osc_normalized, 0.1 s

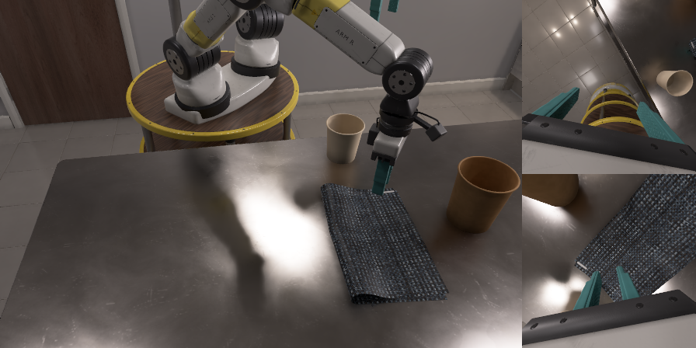R 694 -214 974, 0 0 -100, 15 -99 0, 31. L 489 161 1195, 0 0 -100, 0 -100 0, 110. Camera 892 -911 1577, -46 61 -65, 80 60 -1

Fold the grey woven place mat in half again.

[0.038, -0.021, 0.003, 0.001, 0.003, -0.113, 0.44, 0.000, 0.000, 0.000, 0.000, 0.000, 0.000, -1.00]
